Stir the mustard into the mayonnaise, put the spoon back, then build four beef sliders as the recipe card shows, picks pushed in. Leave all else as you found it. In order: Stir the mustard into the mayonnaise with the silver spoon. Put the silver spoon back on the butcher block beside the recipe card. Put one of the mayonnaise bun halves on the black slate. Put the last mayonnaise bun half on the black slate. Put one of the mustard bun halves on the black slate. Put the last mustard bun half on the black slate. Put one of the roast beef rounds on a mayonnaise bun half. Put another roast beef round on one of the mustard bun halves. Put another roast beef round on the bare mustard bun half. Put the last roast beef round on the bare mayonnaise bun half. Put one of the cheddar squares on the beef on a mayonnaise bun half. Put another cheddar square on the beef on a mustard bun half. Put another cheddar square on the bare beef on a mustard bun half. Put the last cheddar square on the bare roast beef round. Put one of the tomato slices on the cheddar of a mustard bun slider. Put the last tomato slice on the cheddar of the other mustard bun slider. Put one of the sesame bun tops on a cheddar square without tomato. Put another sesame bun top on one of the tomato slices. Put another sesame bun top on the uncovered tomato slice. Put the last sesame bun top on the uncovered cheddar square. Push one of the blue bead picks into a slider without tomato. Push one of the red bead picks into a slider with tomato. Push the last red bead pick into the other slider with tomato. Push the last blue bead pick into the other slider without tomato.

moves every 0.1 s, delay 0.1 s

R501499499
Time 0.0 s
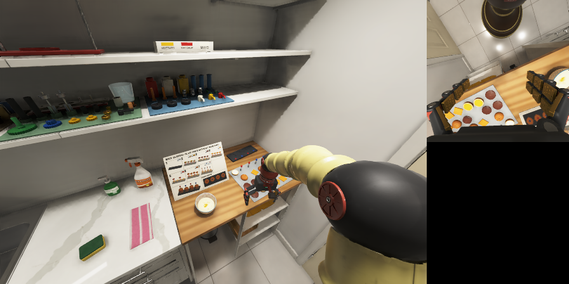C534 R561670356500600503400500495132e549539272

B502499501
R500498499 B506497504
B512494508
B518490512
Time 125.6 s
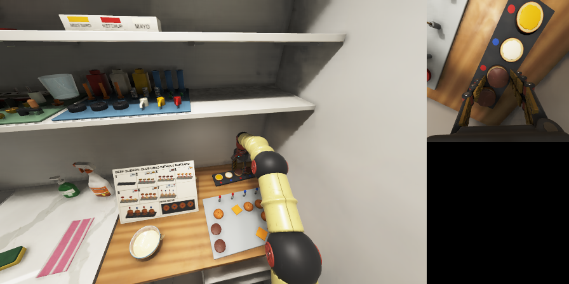C534 R546686428502600502427500568063e545579329

R487473468500497500500
R482476458500495500500
R479482452500494500500
R478489448499493500500
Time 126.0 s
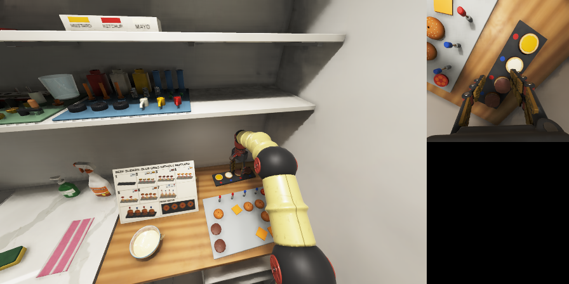C534 R539676413502600503423499563063e542565316

R478493448499493500500
R478494448499493500500
R479495448499493501500
R479496447499493501500
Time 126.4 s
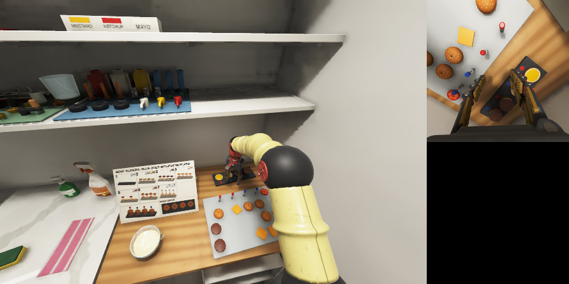C534 R529674391502600504416499555063e539553299

R479497448499493500500
R478498448498493500500
R477499448498493500500
R476502447499493501500
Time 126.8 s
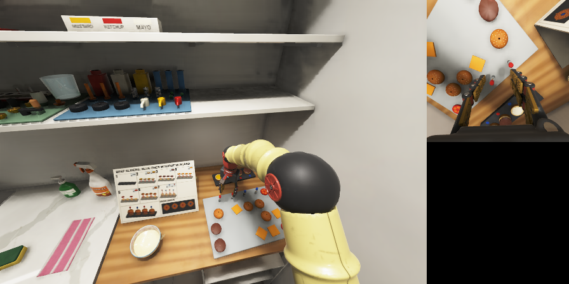C534 R519674369502600503411500546063e536546284

R476503447499493501500
R478505447499493500500
R479506449499493500500
R481510454499493501500
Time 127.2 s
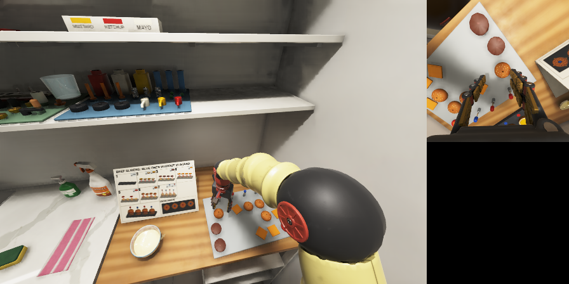C534 R509677348502600504407500536063e535542270

R484513460499495501500
R490516472499497501500
R495517485
R498514494
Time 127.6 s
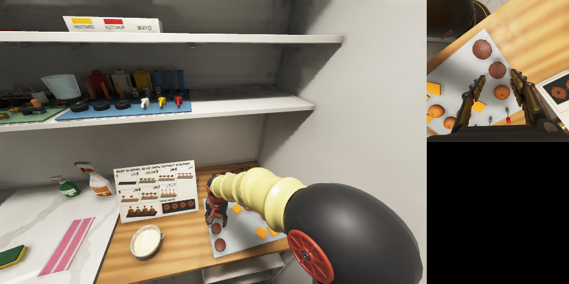C534 R504683336501600504405500531063e534542267

R500509498
R501504499
hold
hold
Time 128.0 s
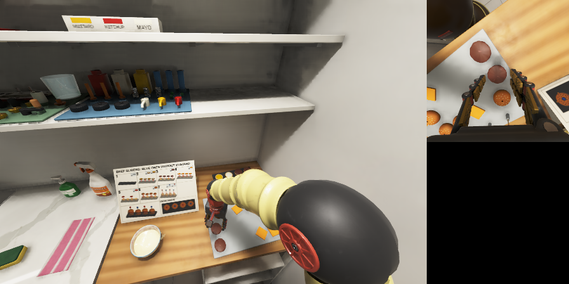C534 R503687335501600503405500531063e533543268

hold
R501506499
R502514499
R502514499
